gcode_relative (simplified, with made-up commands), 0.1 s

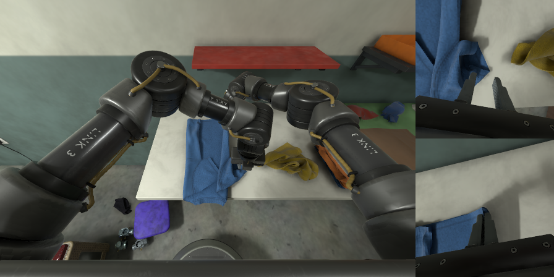R 774 -108 864, 54 3 -84, 4 -100 -1, 2. L 443 -152 864, 18 -13 -97, -16 -98 10, 32. Base. Head 0 49. Camera 129 0 1391, 66 0 -75, 0 -100 0

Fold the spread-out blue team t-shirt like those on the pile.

T1 G91 G1 X0.0 Y0.0 Z0.0 A0.0 B0.0 C0.0 S0.7
T2 G91 G1 X0.5 Y-1.9 Z-8.7 A0.1 B1.2 C0.0 S32.2
